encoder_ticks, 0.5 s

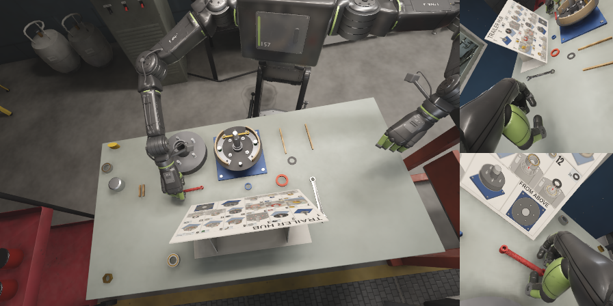R joints 66 45 -82 71 81 -36 -2, 612 -253 870, 2 5 -100, 89 45 4, 14, tips 17 25 106, 17 67 107, 6 43 75, -10 40 66, -21 39 60. L joints 97 109 -99 122 106 -56 -33, 320 403 1016, 0 1 -100, -77 64 0, 8, tips 17 -31 106, 18 -64 107, 6 -43 74, -10 -40 66, -22 -39 60. Torso joints 473. Base. Camera 763 86 1761, -35 -21 -91, -28 95 -11
2798,2563,1115,2853,2966,1634,2024,14,17,25,106,17,67,107,6,43,75,-10,40,66,-21,39,60,3146,3286,926,3432,3248,1406,1674,8,17,-31,106,18,-64,107,6,-43,74,-10,-40,66,-22,-39,60,473,0,0,2048

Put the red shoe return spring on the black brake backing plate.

2776,2544,1118,2821,2972,1654,2003,13,18,27,106,18,67,107,6,43,75,-10,41,66,-21,39,59,3146,3286,926,3432,3248,1406,1674,8,17,-31,106,17,-64,107,6,-43,73,-10,-40,66,-21,-39,59,473,0,0,2048
